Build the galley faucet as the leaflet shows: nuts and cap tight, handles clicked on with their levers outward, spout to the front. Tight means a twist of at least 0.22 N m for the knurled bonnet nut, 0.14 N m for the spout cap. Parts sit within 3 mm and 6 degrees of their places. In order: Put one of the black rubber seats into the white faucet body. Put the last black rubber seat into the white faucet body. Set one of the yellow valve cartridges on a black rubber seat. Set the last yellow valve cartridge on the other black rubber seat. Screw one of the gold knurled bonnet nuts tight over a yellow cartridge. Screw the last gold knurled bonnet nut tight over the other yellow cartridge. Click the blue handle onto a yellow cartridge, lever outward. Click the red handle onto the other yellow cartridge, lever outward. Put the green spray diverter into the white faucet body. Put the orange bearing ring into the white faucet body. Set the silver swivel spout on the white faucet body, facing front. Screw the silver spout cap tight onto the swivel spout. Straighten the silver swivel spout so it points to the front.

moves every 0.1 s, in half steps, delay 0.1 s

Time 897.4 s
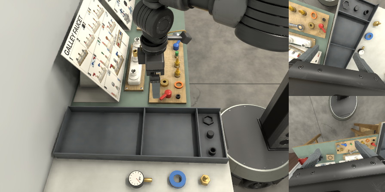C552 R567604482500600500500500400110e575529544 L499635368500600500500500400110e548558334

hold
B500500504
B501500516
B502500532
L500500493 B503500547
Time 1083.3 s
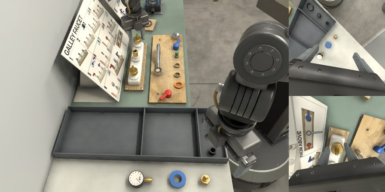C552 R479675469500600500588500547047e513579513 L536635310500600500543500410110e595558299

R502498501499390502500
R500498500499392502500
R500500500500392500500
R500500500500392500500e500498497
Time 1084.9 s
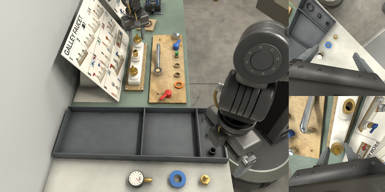C552 R479675469500600500410500456047e513575511 L536635310500600500543500410110e595558299

hold
hold
R502500501
hold
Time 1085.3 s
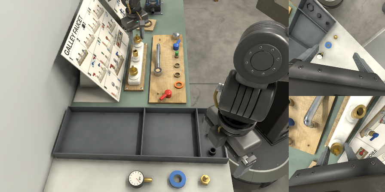C552 R479675469500600500419500442047e513575510 L536635310500600500543500410110e595558299

R500500500500500500497
R500500500500500500497
R500500500500500500497
hold
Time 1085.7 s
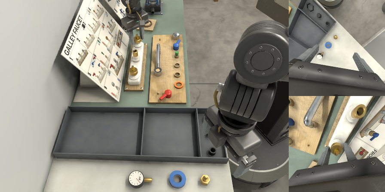C552 R479675469500600500419500442044e513575511 L536635310500600500543500410110e595559299

R500500500500500500497
hold
R500500500500500500497
hold
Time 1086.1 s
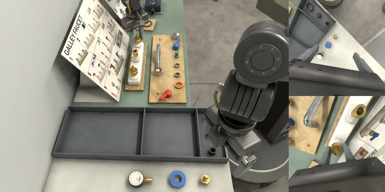C552 R479675469500600500419500442038e513575510 L536635310500600500543500410110e595559299

R500498500500500500497
hold
R500498500500500500497
R500498500500500500497
R500498500500500500497
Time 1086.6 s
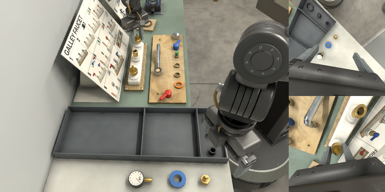C552 R480675469500600500419500442036e513575511 L536635310500600500543500410110e595559299

R500498500500500500497
R500498500500500500497
R500500500500504500497
R500500500500518500497
R500500500500536500497
R500502500500556500497
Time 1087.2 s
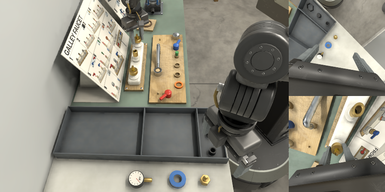C552 R480675469500600500414500449036e513575511 L536635310500600500543500410110e595558299

R500502500500574500497
R500504500500582500497
R500504500500584500500
R500502500500584500497
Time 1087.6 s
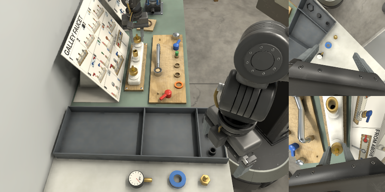C552 R479675469500600499400500499036e513577512 L536635310500600500543500410110e595558299

R500502500500584500497
R501502498500584500497
R501502498500584500500
R501502498500584500497
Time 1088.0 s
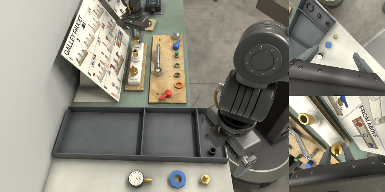C552 R479675469500600500417500556036e513581513 L536635310500600500543500410110e595559299

R501502498500584500500
R501502498500584500500
R501500498500584500500
R501502498500584500500
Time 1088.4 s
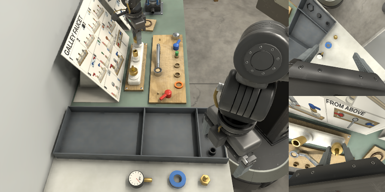C552 R479675469500600500464500593036e513583514 L536635310500600500543500410110e595559299

R501502498500584500500
R501502498500584500500
R501500498500582500500
R501502498500582500500
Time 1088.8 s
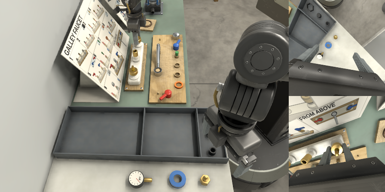C552 R479675469499600500524500597036e513586515 L536635310500600500543500410110e595558299

R501502498498584499500
R501500498498584499500
R501502498500584500500
R501502498500584500500
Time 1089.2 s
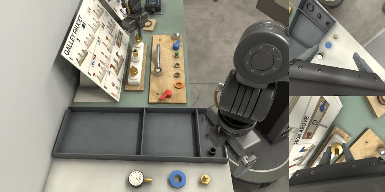C552 R479675469500600500575500566036e514589515 L536635310500600500543500410110e595559299

R501502498500584500500
R501500498500584500500
R501502498498582499500
R501502498498582499500
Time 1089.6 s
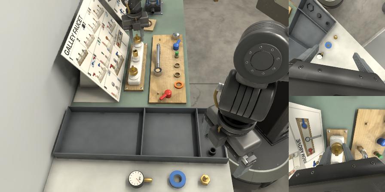C552 R479675469500600500599500512036e514591516 L536635310500600500543500410110e595559299

R500502497500584500500
R501500498500584500500
R500500500500490500500
R500500500500454500497
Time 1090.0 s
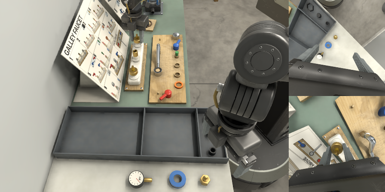C552 R479675469500600500591500459035e514594516 L536635310500600500543500410110e595559299

R500500500500474500497
R500500500500498500497
R500500500500500500497
R500500500500500500492
